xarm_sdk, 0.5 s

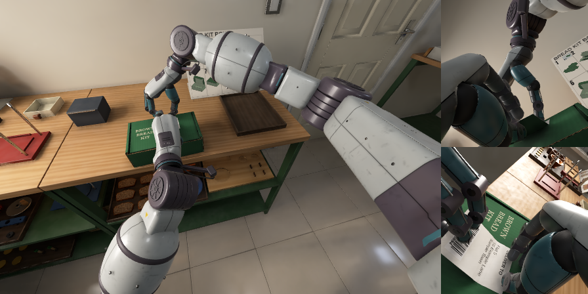R 785 60 945, 0 0 -100, -8 100 0, 20, tips 24 39 152, 30 79 154, 6 80 154. L 685 48 964, 83 10 -54, -54 -7 -84, 7, tips 22 -42 153, 30 -69 154, 6 -70 153. Base. Camera 232 -18 1324, 67 -16 -73, -23 -97 0
right.set_servo_cartesian([785.5, 60.3, 945.3, 179.7, -0.1, -175.7])
right.set_gripper_position(144)
right.move_thumb(24.4, 38.7, 152.4)
right.move_index(29.7, 79.0, 154.0)
right.move_middle(6.0, 79.5, 154.3)
left.set_servo_cartesian([685.1, 48.2, 964.2, -123.0, -0.3, -83.1])
left.set_gripper_position(50)
left.move_thumb(22.3, -42.1, 153.2)
left.move_index(29.9, -69.1, 154.0)
left.move_middle(6.0, -69.9, 153.5)
base.move(0.0, 0.0, 0.0)

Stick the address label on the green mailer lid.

right.set_servo_cartesian([787.4, 59.9, 941.0, 179.7, 0.0, -175.6])
right.set_gripper_position(175)
right.move_thumb(21.2, 35.2, 153.2)
right.move_index(29.7, 79.7, 154.2)
right.move_middle(6.0, 80.0, 154.3)
left.set_servo_cartesian([666.0, 65.8, 974.3, -123.7, -0.3, -84.6])
left.set_gripper_position(142)
left.move_thumb(21.3, -34.6, 152.3)
left.move_index(30.0, -77.8, 154.9)
left.move_middle(6.0, -76.8, 154.1)
base.move(-0.1, 0.1, 0.0)
